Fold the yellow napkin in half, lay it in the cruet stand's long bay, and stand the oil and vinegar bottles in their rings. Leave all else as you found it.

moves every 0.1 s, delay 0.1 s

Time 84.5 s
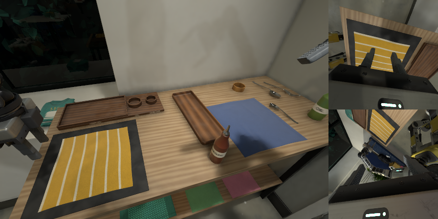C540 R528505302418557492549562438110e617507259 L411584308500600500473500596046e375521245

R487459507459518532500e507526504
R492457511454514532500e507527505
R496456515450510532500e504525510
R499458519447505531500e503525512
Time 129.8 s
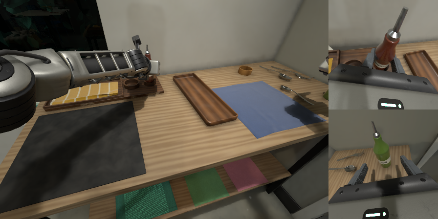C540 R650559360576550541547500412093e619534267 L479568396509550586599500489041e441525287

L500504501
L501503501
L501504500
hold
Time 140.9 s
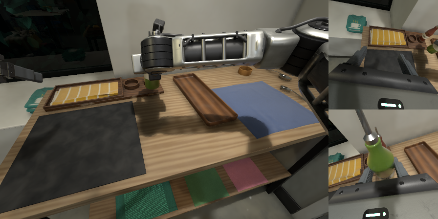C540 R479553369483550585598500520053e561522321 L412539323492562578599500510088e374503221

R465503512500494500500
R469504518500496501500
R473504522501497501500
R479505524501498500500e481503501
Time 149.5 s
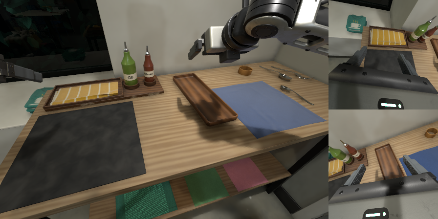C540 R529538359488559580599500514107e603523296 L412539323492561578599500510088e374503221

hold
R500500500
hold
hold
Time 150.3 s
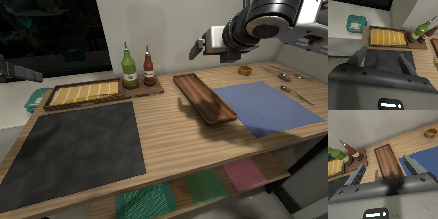C540 R529539359488559580599500514107e603523296 L412539323492561578599500510088e374503221

done
